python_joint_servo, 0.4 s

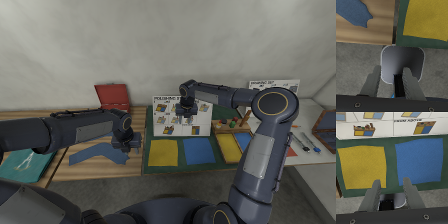R joints 6 42 31 83 -42 72 -142, 525 -134 257, 0 0 -100, -3 -100 0, 37. L joints -35 16 -17 119 -18 53 28, 355 140 261, 0 -1 -100, -2 -100 1, 36. Torso joints 596. Base. Camera 54 -6 813, 70 -5 -71, -7 -100 0
right.servo_j([0.113, 0.731, 0.546, 1.454, -0.728, 1.263, -2.471])
right.gripper.move(0.037)
left.servo_j([-0.604, 0.271, -0.304, 2.084, -0.310, 0.927, 0.486])
left.gripper.move(0.036)
torso.move(0.596)
base.move(0.000, 0.000, 0.000)

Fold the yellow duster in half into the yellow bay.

right.servo_j([0.035, 0.868, 0.498, 1.425, -0.781, 1.177, -2.352])
left.servo_j([-0.625, 0.499, -0.264, 2.050, -0.286, 0.757, 0.551])
